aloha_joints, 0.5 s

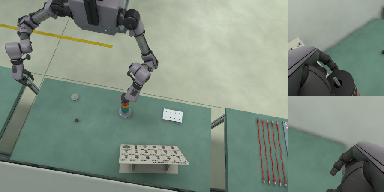R joints 1 56 130 51 -75 48, 466 -352 282, 0 33 -95, 99 -13 -4, 15, tips 15 26 125, 22 68 126, 5 43 74, -11 40 66, -27 37 59. L joints 14 31 132 49 -100 23, 461 273 290, -9 -24 -97, -97 23 3, 35, tips 15 -11 124, 23 -78 126, 5 -45 63, -12 -43 55, -28 -40 51. Torso joints 481. Base. Camera 955 352 1452, -42 3 -91, -15 98 10
[0.251, 0.535, 2.298, 0.850, -1.742, 0.397, 0.36, 0.015, -0.011, 0.124, 0.023, -0.078, 0.126, 0.005, -0.045, 0.063, -0.012, -0.043, 0.055, -0.028, -0.040, 0.051, 0.024, 0.969, 2.266, 0.898, -1.317, 0.846, 0.16, 0.015, 0.026, 0.125, 0.022, 0.068, 0.126, 0.005, 0.043, 0.074, -0.011, 0.040, 0.066, -0.027, 0.037, 0.059, 0.481, 0.000, 0.000, 0.000]

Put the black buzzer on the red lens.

[0.237, 0.527, 2.294, 0.837, -1.730, 0.384, 0.20, 0.017, -0.034, 0.121, 0.021, -0.056, 0.121, 0.005, -0.044, 0.063, -0.012, -0.042, 0.056, -0.028, -0.040, 0.051, 0.024, 0.970, 2.266, 0.899, -1.315, 0.846, 0.34, 0.015, 0.010, 0.126, 0.024, 0.085, 0.128, 0.005, 0.043, 0.074, -0.011, 0.040, 0.065, -0.027, 0.037, 0.059, 0.481, 0.000, 0.000, 0.000]
